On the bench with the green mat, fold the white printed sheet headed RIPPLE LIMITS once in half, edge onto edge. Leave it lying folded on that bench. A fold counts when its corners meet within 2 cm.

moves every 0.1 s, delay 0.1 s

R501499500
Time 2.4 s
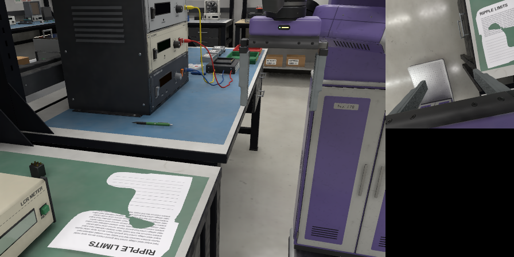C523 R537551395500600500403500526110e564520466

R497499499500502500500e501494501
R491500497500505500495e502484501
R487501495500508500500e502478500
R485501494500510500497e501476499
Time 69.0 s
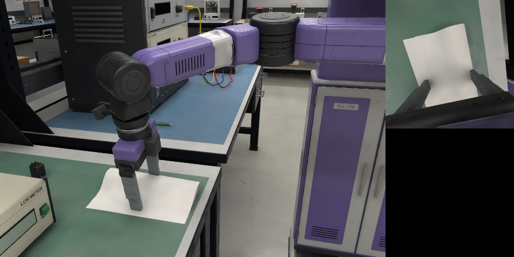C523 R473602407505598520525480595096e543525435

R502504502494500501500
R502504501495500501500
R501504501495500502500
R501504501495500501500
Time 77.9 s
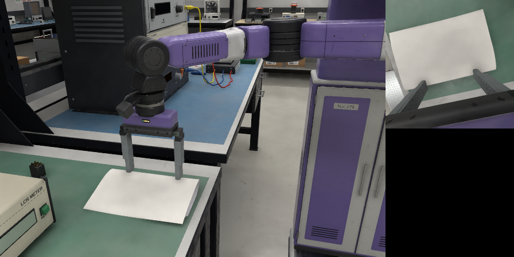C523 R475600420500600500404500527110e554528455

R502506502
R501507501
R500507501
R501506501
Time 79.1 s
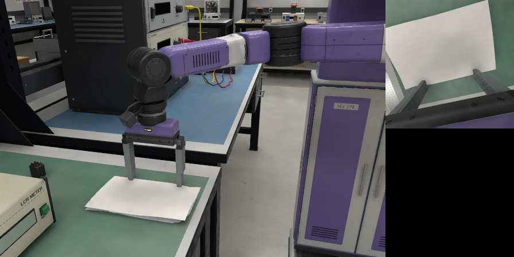C523 R476605421500600499403500526110e554530455

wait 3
R501502500
R501499500
R501496500
R501492499
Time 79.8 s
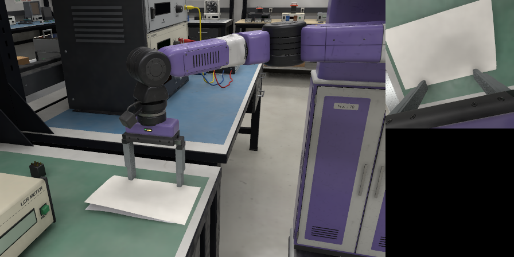C523 R476605421500600499403500526110e554530455

R501489499
R501489499
R501489500
R501489499
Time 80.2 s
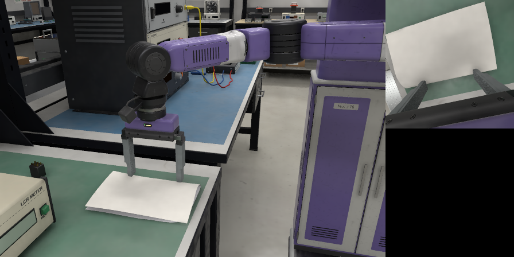C523 R476602421500600500403500526110e554529455

R500489499
R500489499
R501490499
R501491499
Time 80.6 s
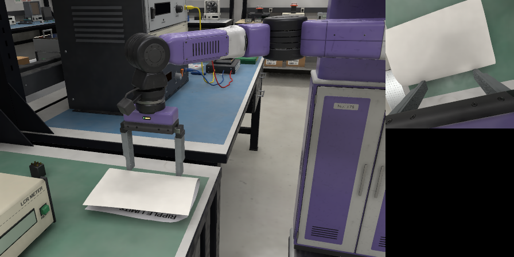C523 R476598421500600500403500526110e554527455

R501492500
R501494500
R502496499
hold
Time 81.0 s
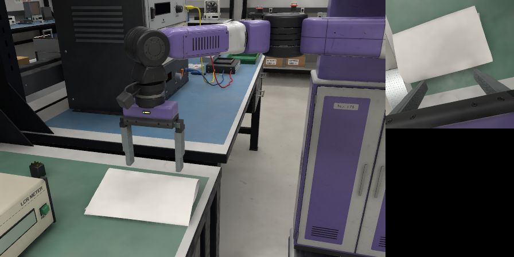C523 R476595420500600500403500526110e554525455

hold
hold
R500499497
R500499494500499500500
R499499491
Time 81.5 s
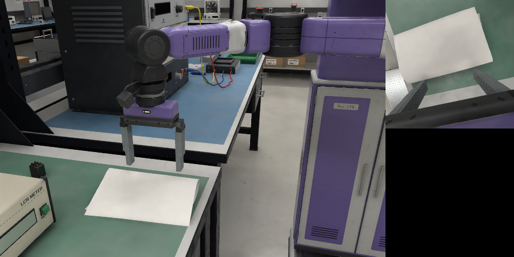C523 R476595420500600500403500526110e554525455

R499498490500499500500e496497494
R499498488500499500500
R499498487500499500500
R499498486500498500500
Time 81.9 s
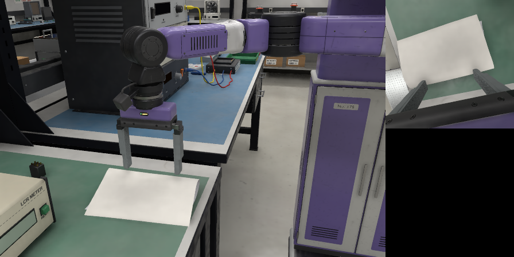C523 R475594415500600500403500524110e552525452

R499496486
R498498485500499501500
R497500484500498501500
R497502484
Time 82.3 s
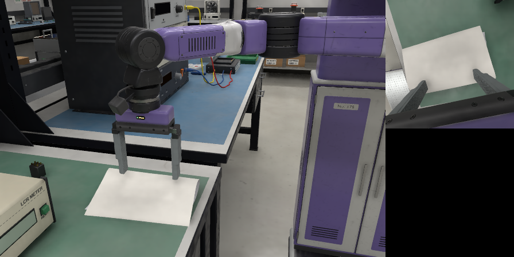C523 R474594409500600500402500522110e550525449

R498503484500499500500
R498504485500499500500e494500489
R498504486500499500500
R499505487
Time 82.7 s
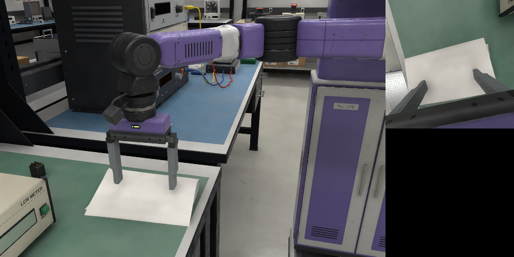C523 R472596402500600500402500520110e547526444

R500507489
R499509491500499500500
R499510493
R500508496
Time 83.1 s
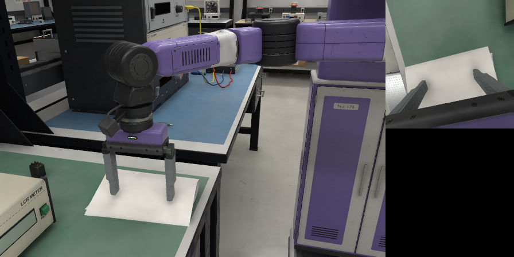C523 R472599397500600500402500519110e545528440

R500506498
R500502500
R501499501500501501500
R501498503
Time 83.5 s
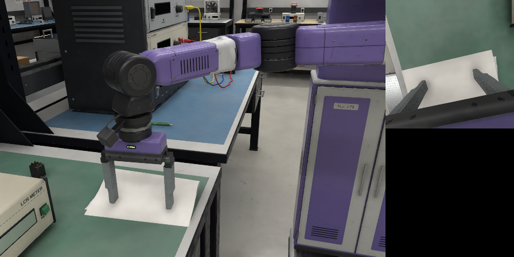C523 R471603396500600500402500519110e545530439

R500498503500501500500
R500499503500502500500
R500499502
R500498503500501500500
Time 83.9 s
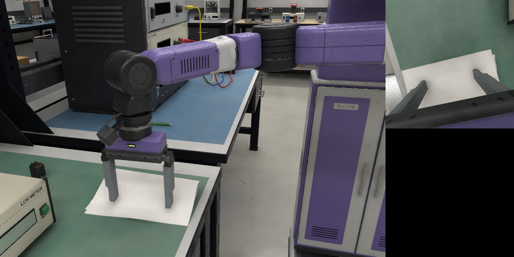C523 R471603397500600500402500521110e545530439

R500498503500502500500
R500498503
R500499503500501500500
R500499503500502500500
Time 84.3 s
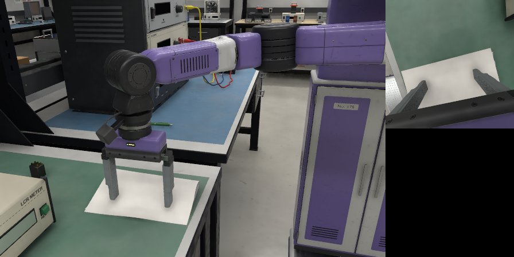C523 R470603398500600500403500523110e545530440

R501498503
R501498502500501500500
R500498501
R500499501
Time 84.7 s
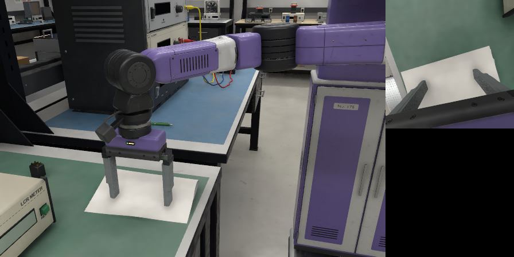C523 R470603399500600500403500525110e546530440

hold
hold
hold
R501495499
R501492499e500493501
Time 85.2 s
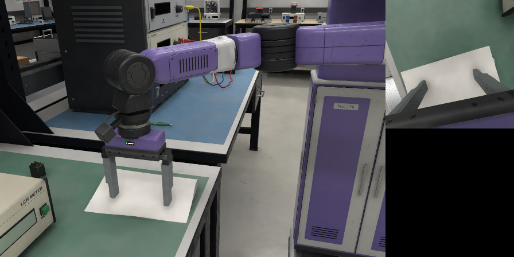C523 R470603400500600500403500525110e546530440

R501490500
R501489501
R500487502
R500488505
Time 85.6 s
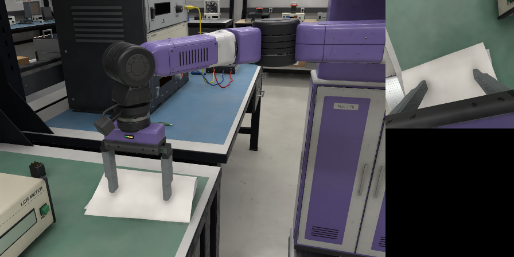C523 R470599400500600500403500525110e545527440

R501489508
R502490511500499500500
R502492512
R501495511500498500500
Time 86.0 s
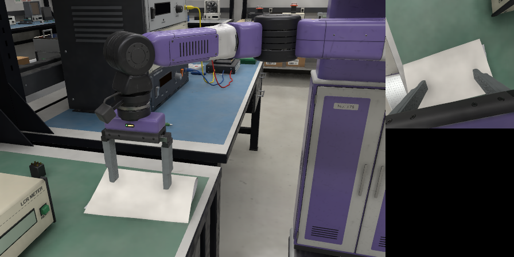C523 R470595404500600500403500524110e546525442

R501498511
R501499512500499500500
R501499512500499500500
R501499510500498500500
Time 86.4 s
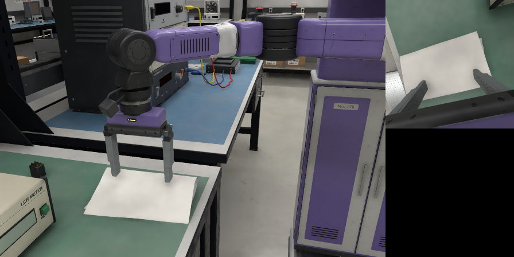C523 R470594409500600500403500523110e548525445

R501498509
R501498509500499501500e503496505
R501498508
R501499506500499500500
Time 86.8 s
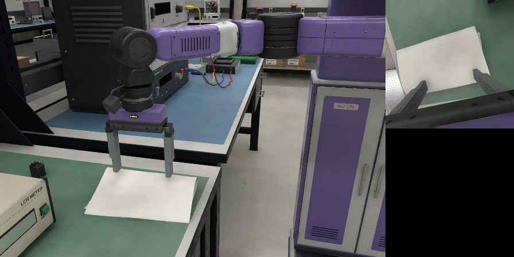C523 R470594413499600499402500520110e549525447

hold
hold
hold
hold
R502501500
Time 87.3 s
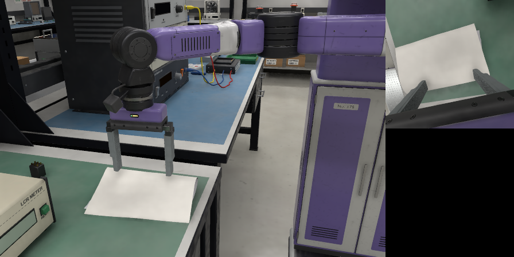C523 R470594414500600499402500520110e549524448

R502504500
R501505500
R501505501
R502505503500501500500
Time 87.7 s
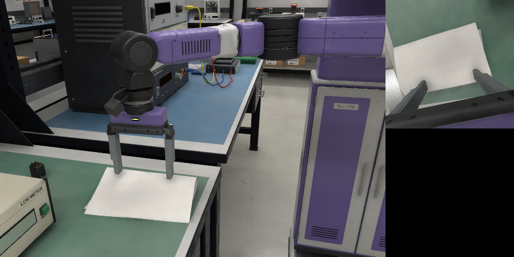C523 R470596414500600500402500520110e549526448

R502505505500502500500
R502506506500502500500
R501507506500502500500
R501506506500502500500
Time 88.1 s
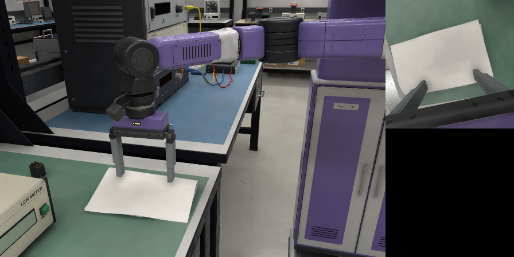C523 R471600416500600500402500522110e550527449

R501506506500502501500
R502506505500502501500
R502505502
R502505501500501500500
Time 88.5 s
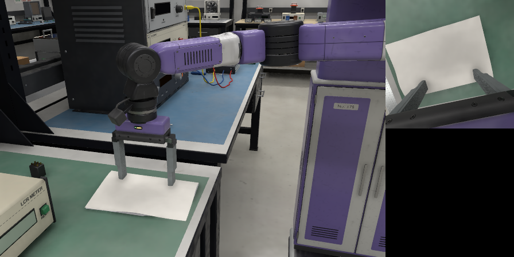C523 R471603418499600500403500525110e551529450

R501505501
R501504501
R501503501
R502503500
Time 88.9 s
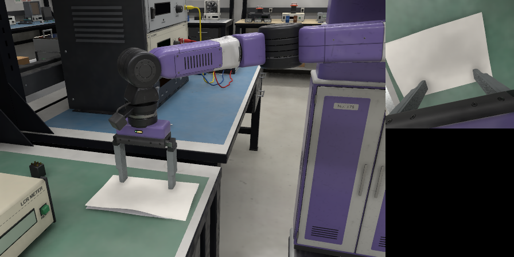C523 R471605419500600499403500526110e551531450

R502504500
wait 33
R502503500
R502501500
R502499500
R502496500
R502493500
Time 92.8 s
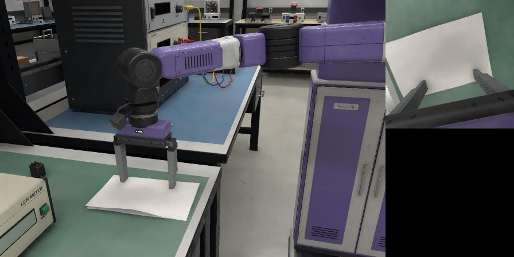C523 R472605419500600499403500526110e551531450

R501491501e499492501
R500491501
R500491500
R501490500
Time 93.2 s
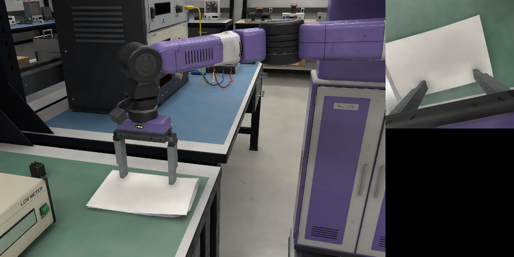C523 R472602419500600500403500526110e551529451

R501490501
R501491501
R502491500
R501492500
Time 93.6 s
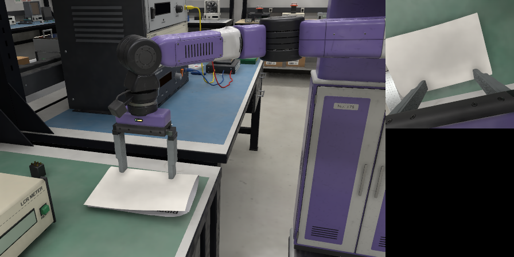C523 R472599419500600500403500526110e551527451

R500492500
R500493499
R501493499
R501494499
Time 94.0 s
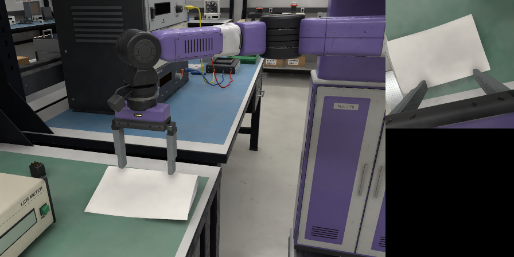C523 R471596419500600499403500526110e551526451

R501495500
hold
hold
hold
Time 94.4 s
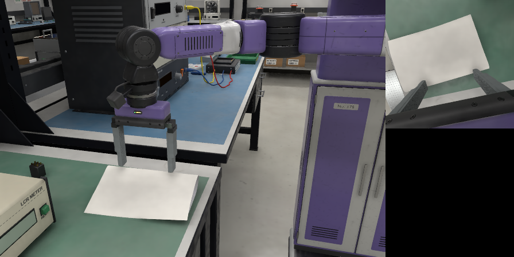C523 R471594419500600499403500526110e551525451

hold
R501497499500505500500
R500496498500509500500
R500496497500511500500
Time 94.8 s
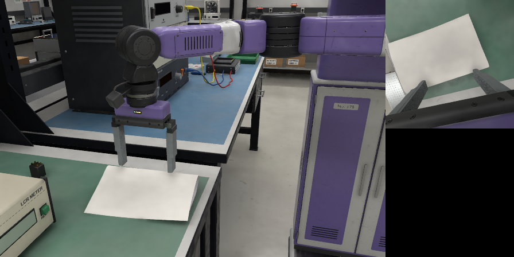C523 R471594419500600499405500530110e551525451

R500496496500512500500
R499496495500513500500e498496497
R499496495500513500497
R500496495500514500507
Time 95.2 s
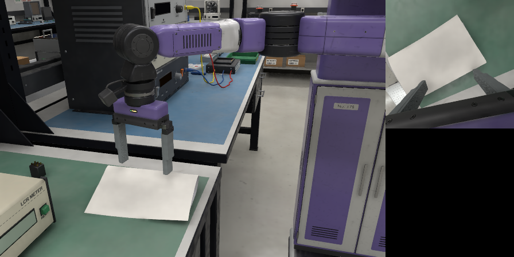C523 R471593417500600500412500548110e550524450

R499496495500515500500
R500499496500515500500
R500499496500515500497
R499498495500516500500
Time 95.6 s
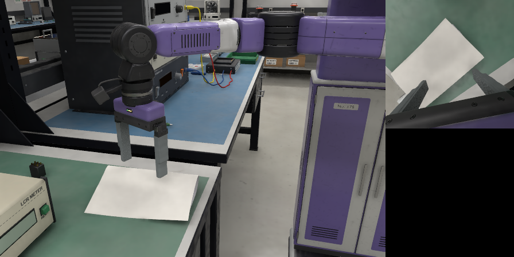C523 R470592415500600500425500566107e549524448

R499498494500516500496
R499498494500516500500e498497496
R499498495500516500500
R500498495500517501500
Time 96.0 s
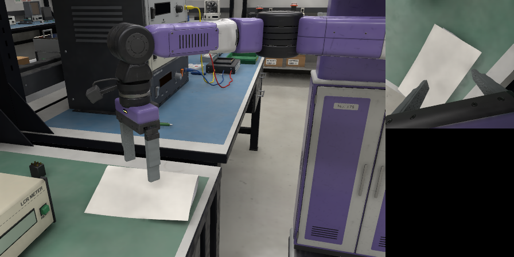C523 R469592413500600500444500583103e548524446

R500498495500517501500
R499498495500516500500
R499498494500515500496
R499499494500515500500
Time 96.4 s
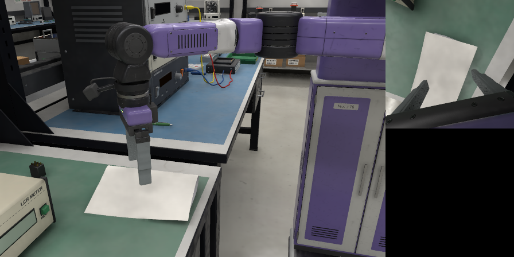C523 R469592411499600500467500594103e548524445

R499499495500515500495
R499499494500515500500
R499500493500515500500e498498495
R499501493500514500500
